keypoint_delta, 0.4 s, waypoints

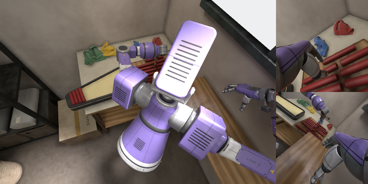R 500 634 325, 0 100 0, -43 0 90, 96, tips 15 -12 123, 21 106 124, 4 106 125, -13 107 122. L 147 881 866, -2 100 5, 41 5 -91, 18, tips 15 -24 124, 15 -70 125, 6 -43 74, -10 -40 66. Base. Camera 1006, 0 86 51, 100 0 0

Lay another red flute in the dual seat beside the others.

R500500500500500500500500500 L592512494497498493513501489t500500500i500500500m500500500r500500500 B500500500
